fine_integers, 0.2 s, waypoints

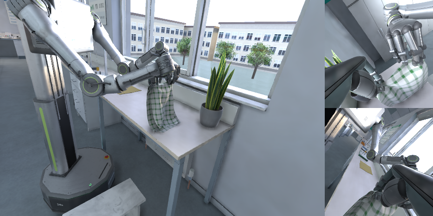R 624 -116 1125, -7 45 -89, -41 80 43, 0, tips 17 47 148, 26 62 149, 10 62 151, -15 58 145, -32 59 130. L 723 -15 1126, 7 -17 -98, -66 73 -17, 0, tips 20 -46 149, 26 -62 150, 6 -60 150, -15 -57 145, -32 -60 129. Camera 738 -1000 1380, -4 91 -41, 99 8 9
62379,-11645,112512,-6681,29494,7244,0,1679,4674,14782,2563,6231,14931,1022,6240,15139,-1480,5779,14480,-3237,5939,13036,72330,-1468,112631,-11165,29200,-2815,0,1972,-4550,14860,2596,-6226,15026,621,-6014,15013,-1468,-5722,14465,-3237,-5996,12948

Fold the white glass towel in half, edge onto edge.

61842,-11177,113512,-6668,29507,7313,0,2326,8788,12686,2306,4065,13913,620,4634,14243,-1493,5791,14491,-3308,5964,13028,71791,-998,114131,-11142,29280,-2646,38,2360,-8842,12668,2230,-3615,13790,548,-4715,14248,-1466,-5722,14466,-3322,-6083,13041
